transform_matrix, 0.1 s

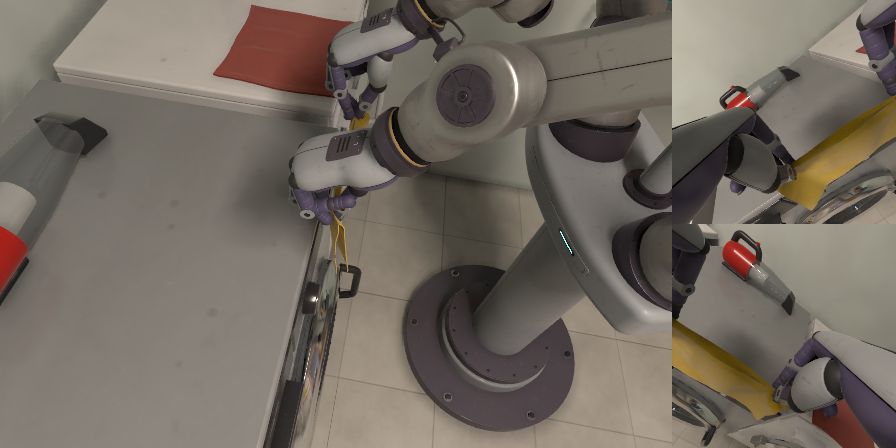R 514 -44 128, -1 0 -100, 96 -28 -1, 0, tips 17 45 137, 23 58 139, 5 54 137, -11 28 71. L 565 134 127, 0 0 -100, -96 28 0, 0, tips 17 -42 137, 23 -56 138, 5 -52 137, -11 -28 70. Camera 607 453 574, -9 -55 -83, -100 8 5
right matrix: 0.276 0.961 -0.006 0.514 0.961 -0.276 0.001 -0.044 0.000 -0.006 -1.000 0.128; gripper: 0.000; thumb: 0.017 0.045 0.137; index: 0.023 0.058 0.139; middle: 0.005 0.054 0.137; ring: -0.011 0.028 0.071
left matrix: -0.279 -0.960 0.004 0.565 -0.960 0.279 -0.003 0.134 0.002 -0.005 -1.000 0.127; gripper: 0.000; thumb: 0.017 -0.042 0.137; index: 0.023 -0.056 0.138; middle: 0.005 -0.052 0.137; ring: -0.011 -0.028 0.070

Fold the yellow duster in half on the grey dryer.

right matrix: 0.276 0.961 -0.007 0.515 0.961 -0.276 -0.001 -0.044 -0.003 -0.006 -1.000 0.128; gripper: 0.001; thumb: 0.022 0.086 0.115; index: 0.021 0.034 0.128; middle: 0.005 0.036 0.125; ring: -0.011 0.028 0.070
left matrix: -0.278 -0.960 0.004 0.566 -0.961 0.278 -0.002 0.135 0.001 -0.004 -1.000 0.128; thumb: 0.022 -0.083 0.116; index: 0.021 -0.031 0.126; middle: 0.005 -0.036 0.126
